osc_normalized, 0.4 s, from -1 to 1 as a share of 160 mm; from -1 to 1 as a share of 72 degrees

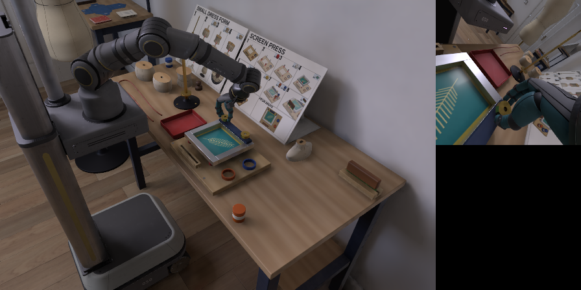R 432 -199 80, 1 0 -100, -13 99 0, 30, tips 13 17 104, 18 60 105, 4 60 105. Base. Camera -128 -1003 762, 42 64 -64, 83 -55 0

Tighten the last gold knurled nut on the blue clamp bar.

[0.000, 0.002, -0.002, 0.001, 0.007, 0.032, 0.71, 0.001, 0.012, 0.001, 0.001, -0.019, -0.004, 0.000, -0.007, 0.001, 0.000, 0.000, 0.000]
